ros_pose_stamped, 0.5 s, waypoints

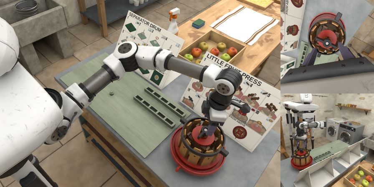R 667 -362 243, 0 0 -100, -79 -61 0, 70. Base. Camera 157 -489 931, 48 45 -75, 70 -71 2
pose: {position: {x: 0.6671, y: -0.3625, z: 0.2428}, orientation: {x: 0.897, y: -0.443, z: -0.002, w: 0.001}}
gripper: {position: 0.0704}
base: {forward: 0.0000, left: 0.0000, turn_left: 0.000}

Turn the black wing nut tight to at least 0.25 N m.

pose: {position: {x: 0.6675, y: -0.3627, z: 0.3111}, orientation: {x: 0.899, y: -0.439, z: -0.002, w: 0.001}}
gripper: {position: 0.1100}
base: {forward: -0.0001, left: -0.0001, turn_left: 0.000}
